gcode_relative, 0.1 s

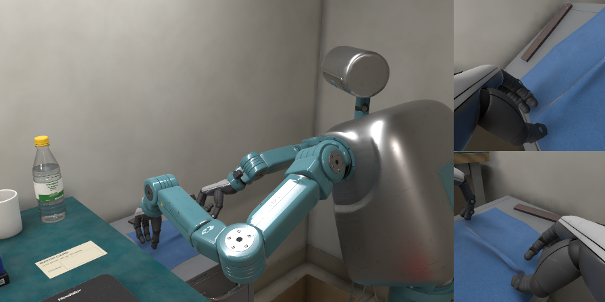R 537 319 29, -15 55 -82, 96 26 0, 17, tips 15 24 124, 15 69 125, 6 43 74. L 542 509 27, 0 1 -100, -100 4 0, 29, tips 15 -25 125, 21 -68 126, 4 -69 125. Camera -351 1026 631, 70 -64 -32, -67 -74 -1

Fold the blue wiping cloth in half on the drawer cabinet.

T1 G91 G1 X0.1 Y-0.1 Z-4.8 A0.0 B0.0 C0.0 S16.4
T2 G91 G1 X0.0 Y0.0 Z0.0 A0.0 B0.0 C0.0 S28.8
